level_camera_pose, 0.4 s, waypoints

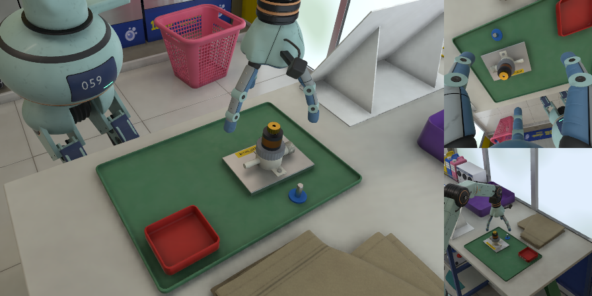R 83 352 489, -1 100 -5, -96 1 28, 142, tips 0 -82 147, 71 41 147, -71 41 147. Camera 531, 2 68 73, 100 -3 0
R521588372499600495404501528142t500500500i500500500m500500500

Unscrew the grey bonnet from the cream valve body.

R529592380499600500406499535142
